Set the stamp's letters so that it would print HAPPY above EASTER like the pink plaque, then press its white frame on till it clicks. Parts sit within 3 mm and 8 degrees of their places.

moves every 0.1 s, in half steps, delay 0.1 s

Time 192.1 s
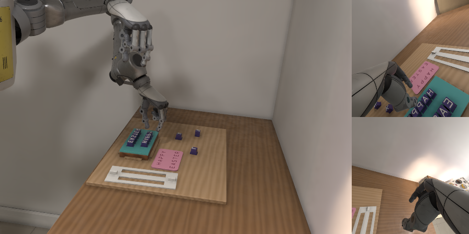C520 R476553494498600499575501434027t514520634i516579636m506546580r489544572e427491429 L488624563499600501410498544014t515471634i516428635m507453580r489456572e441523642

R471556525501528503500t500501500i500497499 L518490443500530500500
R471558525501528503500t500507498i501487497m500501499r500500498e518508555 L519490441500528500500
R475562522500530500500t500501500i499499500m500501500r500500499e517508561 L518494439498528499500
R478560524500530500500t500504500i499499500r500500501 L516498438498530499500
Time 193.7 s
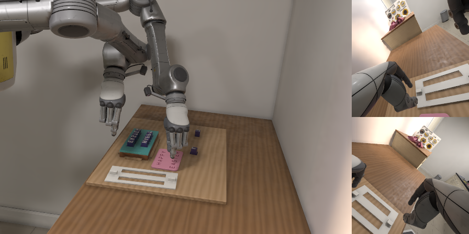C520 R463610511498600501499501400013t515530634i516571635m507547580r489544571e442523464 L506625516500600501479499598014t515471634i516428635m507453580r489456572e469517595

R495568504501508498500 L504516477498528499500
R493566503 L504516481498528499500
R495560501 L502522485500522500500
R497552498 L500528488500514500500
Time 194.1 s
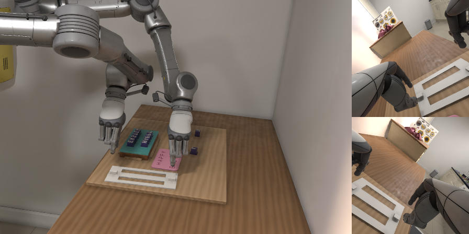C520 R462626512498600501492501400013t515530634i516571635m507547580r489544571e443534468 L508629511500600501501499600014t515471634i516428635m507453580r489456572e471521587

R497538498 L499528495
R497526498 L498520499
L496510500
hold
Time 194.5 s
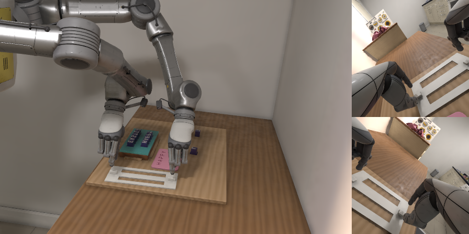C520 R462635512498600501492501400013t515530634i516571635m507547580r489544571e443541470 L508635509500600501507499600014t515471634i516428635m507453580r489456572e473526584

hold
hold
L498498499
hold
hold
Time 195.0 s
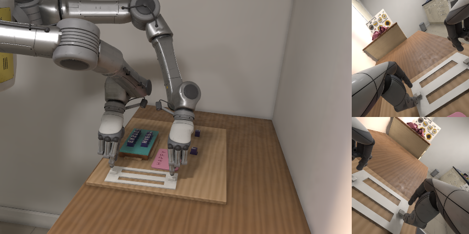C520 R462635512498600501492501400013t515530634i516571635m507547580r489544571e443541470 L508636509500600501507499600014t515471634i516428635m507453580r489456572e473527584

R496498500
hold
R497498498
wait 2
R497502498 L497500498
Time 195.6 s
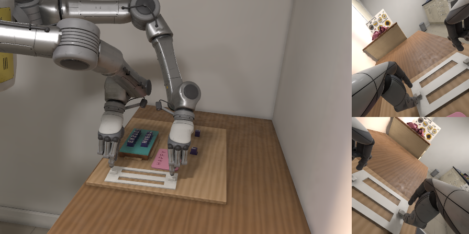C520 R462635512498600501492501400013t515530634i516571635m507547580r489544571e443541470 L508636509500600501507499600014t515471634i516428635m507453580r489456572e473527584

R498506499 L497504498
R498510499 L498506496
R498510499 L499508497
R498510499 L499508497
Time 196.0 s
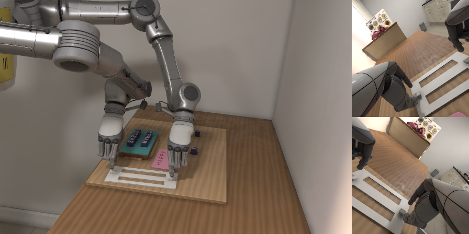C520 R462637512498600501492501400013t515530634i516571635m507547580r489544571e442542470 L508637509500600501507499600014t515471634i516428635m507453580r489456572e473528584

R498508499 L497508498
R497508498 L497506498
R497510498 L498506499
R498510499 L498506499
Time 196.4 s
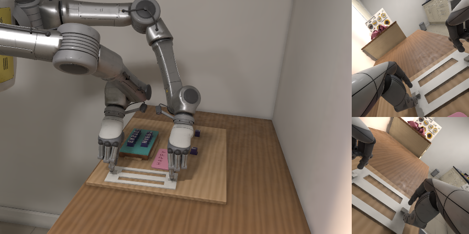C520 R462640512498600501492501400013t515530634i516571635m507547580r489544571e442544471 L508639509500600501507499600014t515471634i516428635m507453580r489456572e473530583

R498510499 L497506498
R498510499 L498506499
R497508498e499522495 L498506499
R497506498 L496506500
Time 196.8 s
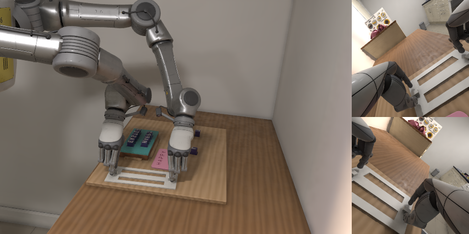C520 R463642512498600501492501400013t515530634i516571635m507547580r489544571e442546471 L509641509500600501507499600014t515471634i516428635m507453580r489456572e473531583

R497506498 L497504498
R497506498 L498502499
R498498499 L497498501
R497498498
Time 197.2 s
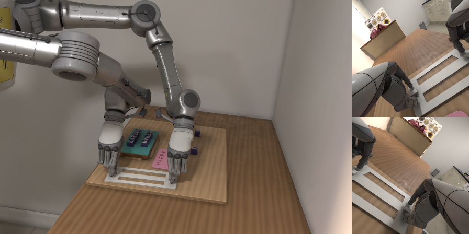C520 R462643512498600501492501400013t515530634i516571635m507547580r489544571e442548470 L508642509500600501507499600014t515471634i516428635m507453580r489456572e473533583

hold
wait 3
L498498499
L498500499
R498500499 L497502498
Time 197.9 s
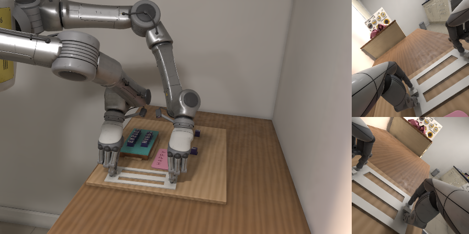C520 R462643512498600501492501400013t515530634i516571635m507547580r489544571e442548470 L509642509500600501507499600014t515471634i516428635m507453580r489456572e473533583

L497502498
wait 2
Rt501503500i500498500 Lt501497500i500503500
Rt501505500i500496500 Lt501495500i500505500
hold
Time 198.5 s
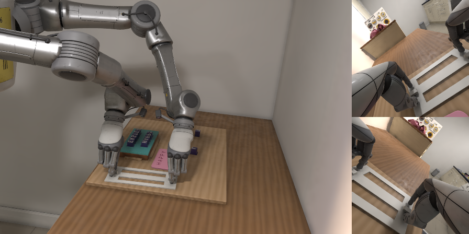C520 R462643512498600501492501400013t515530634i516571635m507547580r489544571e442548470 L509642509500600501507499600014t515471634i517428635m507453580r489456572e473533583

Rt500504500i500495500 Lt500496500i500506500
Rt500499500i501495500 Lt501496500i501506500
Ri501494500 L497502501t500501500i501507500
Ri501493500 Li501508500
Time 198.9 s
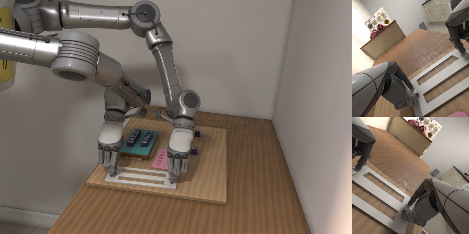C520 R462643512498600501492501400008t516534634i516568636m507547580r489544571e442548470 L508642508500600500507500600007t516466634i516432636m507453580r489456572e473533583

Ri501493500 Li501508499
Ri501493500 Li501508499
Ri501493499 Lt501496499i501505498
Rt500502500i500496499 Lt501491498i501508497m500500498r500500498
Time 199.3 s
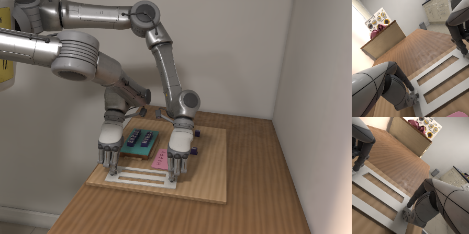C520 R462643512498600501492501400006t516532634i517562636m507547580r489544571e442548470 L508642508500600500507500600005t515468634i517440636m507453580r489456572e473533583

Rt501507499i501492497m500500498r500500499 Lt501487497i502511496m500500496r500500497
Rt501511497i502490496m500500496r500500497 Lt501488497r500500497
Rt501511497i502489496 Lt501489497i502511496m500500497r500500497
Rt501512497i502488496m500500497r500500497 Lt501489497m500500497r500500497
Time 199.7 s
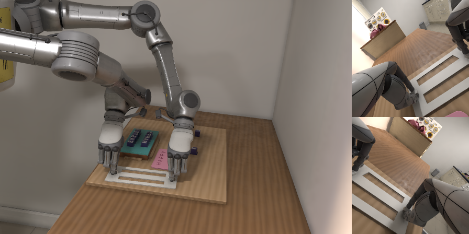C520 R462643512498600501492501400002t516534634i518558635m507547578r489544570e442548470 L509642509500600500507500600002t516466634i518442635m507453577r489456569e473533583

Rt501511497m500500497r500500497 Lt501489497m500500497r500500497
Rt501511497i502489496m500500497r500500497 Lt501489497m500500497r500500497
Rt501511497m500500497r500500497 Lt501489497m500500497r500499497
R498496499t501511497m500500497r500501497 L497498501t501489497m500500497r500499497
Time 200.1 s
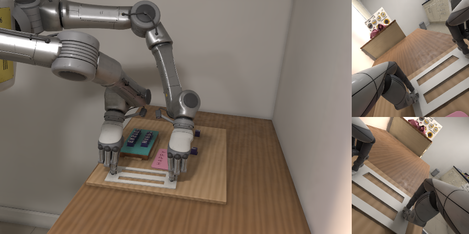C520 R462643512498600501492501400002t516534634i518558636m507547574r489544566e442548470 L509642509500600500507500600002t516466634i518442635m507453573r489456565e473533583

R498494499 L497494501t501489497m500500497r500499497
R498492499t501511497m500500497r500501497 L498492499t501489497m500500497
R497490498 L497490498t501489497m500499498r500499498
R497488498t501511497m500500497r500501498 L497486498t501489497m500499498
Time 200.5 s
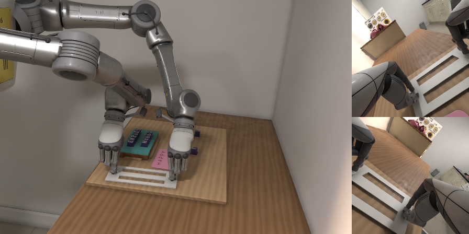C520 R462642512498600501492501400002t516534634i518557636m507547571r489545563e442547470 L509642509500600501507499600002t516466634i518442635m507453570r489455562e473532583

R497486498 L497484498t501489497m500499499r500498499
R497486498t501512497m500501498r500501499 L497486498t501489497
R498486499 L497486501t501489497
R498486499 L497486501t501489497
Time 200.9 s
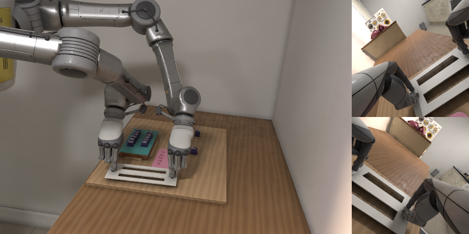C520 R462640512498600501492501400002t516534634i518557636m507548568r489546561e442546469 L509639509500600501507499600002t516466634i518442635m507452568r489453560e473530583

R498488499 L496488500t501489497
R498492499 L497492498t501489497
R498494499 L498494499t501489497
Lt501489497
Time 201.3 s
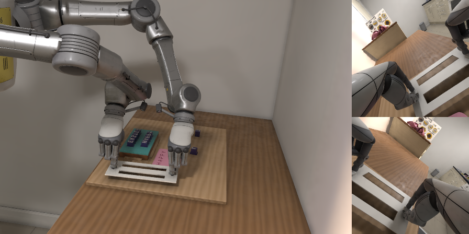C520 R462638512498600501492501400002t516535634i518558636m507548568r489546560e442544469 L509637509500600501507499600002t516466634i518442635m507452568r489453560e473529583

Lt501489497
Lt501489497
Lt501489497
Lt501489497
Lt501489497
L494498499t501489497
Lt501489497
Lt501489497
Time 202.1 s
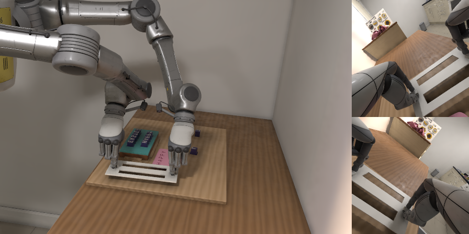C520 R462638512498600501492501400002t516535634i518558636m507548568r489546560e442544469 L509637509500600501507499600002t516466634i518442635m507452568r489453560e473528583

Lt501488497
Lt501488497
Lt501488497
Lt501489497
R498496499 L496496500t501489497
R497494501500498500500 L495494504500498500500t501489497
R497490501500496500500 L496490507500496500500t501489497
R497488501500494500500 L495488509500496500500t501489497
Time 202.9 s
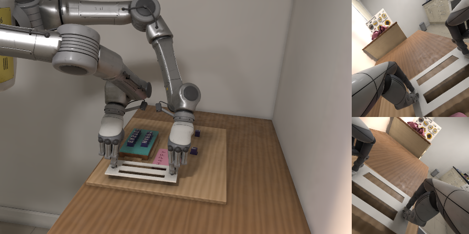C520 R462637512498600501492501400002t516535634i518558636m507548568r489546560e442544469 L508637509500600501506499600002t516465634i518442635m507452568r489453560e473528584

R499486502500494500500 L496488511500494500500t501489497
R499486502500494500500 L496486514500492500500t501489497
R499484502500492500500 L494482515500492500500t501489497
R498482503501490498500 L494482515502492501500t501489497
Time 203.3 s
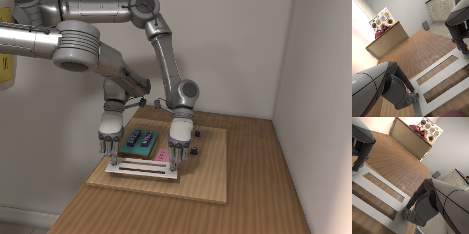C520 R462635513497600501497501400002t516535634i518558636m507548568r489546560e443542469 L508635512500600500502500600002t516465634i518442635m507452568r489453560e472526588

R497482505501490498500 L493482519502490501500t501489497
R497482505500488500500 L494482522500488500500t501489497
R499482506500488500500 L495480525500488500500t501489497
R499482506500488500500 L494482526500486500500t501489497
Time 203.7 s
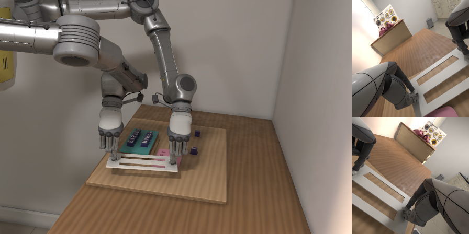C520 R462632514497600501505501400002t516535634i518558636m507548568r489546560e443538470 L508631516500600501494499600002t516465634i518442635m507452568r489453560e470522593

R498484503500486500500 L493484528500486500500t501489497
R498484503501484498500 L492484530500486500500t501489497
R499486506501484498500 L492484533500484500500t501489497
R500488507500484500500 L492488533502484501500t501488497
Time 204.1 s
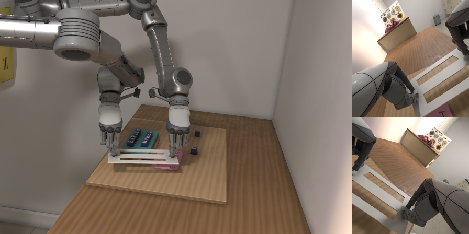C520 R461629516498600501515501401002t516535634i518558636m507548568r489546560e442535470 L507628523500600501484499599002t516465634i518442635m507452568r489453560e468519600

R500490507500484500500 L491490534502484501500t500488496
R500492507500482500500 L491492534500482500500t500489496
R500494507500482500500 L490494536500482500500t500489496
R499496509501482498500 L489496538500482500500t500489497
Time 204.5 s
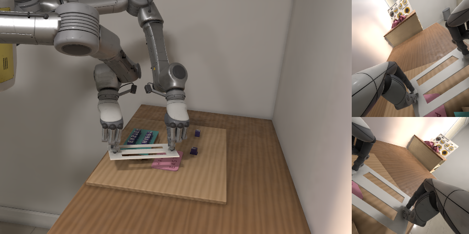C520 R462627517497600500527501404002t516535634i518558636m507548568r489546560e442532471 L506626530500600501471499596002t516465634i518442635m507452568r489453560e464517608

R502496508501480498500 L487498537500480500500t500488497
R502496508500480500500 L487498537500480500500t500488497
R502498508500480500500 L487498537502480501500t500488497
R503498511500480500500 L487498537502480501500t500488497
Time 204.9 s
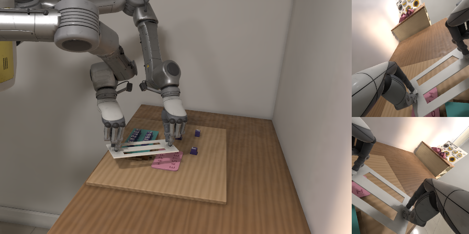C520 R462626520497600500541501409002t516535634i518558636m507548568r489546560e442530472 L504626539499600500458499591002t516466634i518442635m507452568r489453560e460518618

R503498511501480498500 L486498538501480498500t500488497
R505498512501480498500 L486498538501480498500t500488497
R505498512500480500500 L484498539500480500500t500488496
R505496512500480500500 L484498539500480500500t500488496
